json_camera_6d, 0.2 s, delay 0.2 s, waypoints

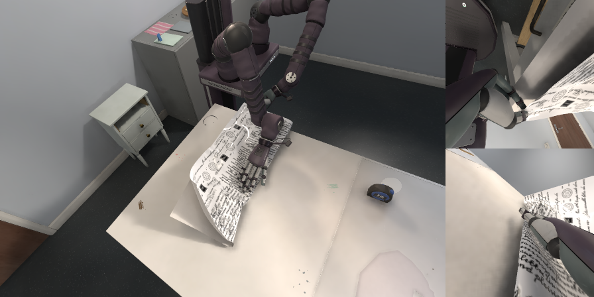R 163 126 985, -3 77 64, -52 53 -67, 31, tips 61 118 83, 27 160 110, 4 169 119, -18 161 111, -41 136 96. L 141 -209 1127, -92 32 -22, 5 -47 -88, 0, tips 12 -34 140, 16 -42 141, 7 -38 65, -9 -36 58, -23 -35 52. Camera 1754, -13 -57 -81
{"right": {"position": [0.163, 0.126, 0.985], "rotation": [0.852, 0.356, -0.383, -0.522, 0.531, -0.667], "gripper": 0.031, "thumb": [0.061, 0.118, 0.083], "index": [0.027, 0.160, 0.110], "middle": [0.004, 0.169, 0.119], "ring": [-0.018, 0.161, 0.111], "little": [-0.041, 0.136, 0.096]}, "left": {"position": [0.141, -0.209, 1.127], "rotation": [0.382, 0.824, -0.418, 0.046, -0.469, -0.882], "gripper": 0.000, "thumb": [0.012, -0.034, 0.140], "index": [0.016, -0.042, 0.141], "middle": [0.007, -0.038, 0.065], "ring": [-0.009, -0.036, 0.058], "little": [-0.023, -0.035, 0.052]}}

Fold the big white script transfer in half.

{"right": {"position": [0.158, 0.145, 0.973], "rotation": [0.852, 0.350, -0.388, -0.522, 0.526, -0.671], "gripper": 0.030, "thumb": [0.061, 0.118, 0.083], "index": [0.027, 0.159, 0.109], "middle": [0.004, 0.172, 0.114], "ring": [-0.018, 0.161, 0.111], "little": [-0.041, 0.136, 0.096]}, "left": {"position": [0.141, -0.209, 1.127], "rotation": [0.383, 0.828, -0.410, 0.049, -0.462, -0.886], "gripper": 0.000, "thumb": [0.016, -0.045, 0.136], "index": [0.017, -0.033, 0.136], "middle": [0.007, -0.038, 0.065], "ring": [-0.009, -0.036, 0.058], "little": [-0.023, -0.035, 0.053]}}
